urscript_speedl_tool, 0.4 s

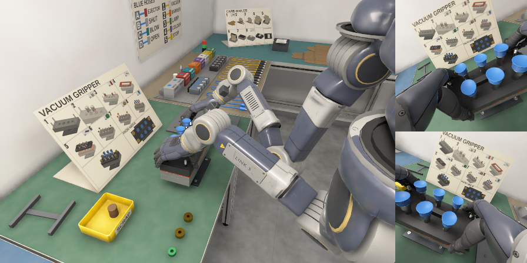R -1 503 717, -15 94 -30, -94 -4 34, 91, tips 15 -6 125, 21 100 126, 4 99 126, -12 99 122, -28 96 107. L -53 509 567, 8 97 24, 95 1 -33, 91, tips 15 5 125, 21 -102 125, 4 -101 126, -12 -102 122, -28 -99 105. Base. Camera 1411, 0 57 82, 100 0 0

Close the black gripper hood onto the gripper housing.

speedl(in_tool([-0.002, -0.002, 0.008, 0.00, 0.00, 0.00]), a=5) # right
rq_move(53) # right
set_thumb([0.000, 0.000, 0.000]) # right
set_index([0.000, 0.000, 0.000]) # right
set_middle([0.000, 0.000, 0.000]) # right
set_ring([0.000, 0.000, 0.000]) # right
set_little([0.000, 0.000, 0.000]) # right
speedl(in_tool([-0.002, 0.002, 0.006, 0.00, 0.00, 0.00]), a=5) # left
rq_move(53) # left
set_thumb([0.000, 0.000, 0.000]) # left
set_index([0.000, 0.000, 0.000]) # left
set_middle([0.000, 0.000, 0.000]) # left
set_ring([0.000, 0.000, 0.000]) # left
set_little([0.000, 0.000, 0.000]) # left
set_base([0.000, 0.000, 0.000])
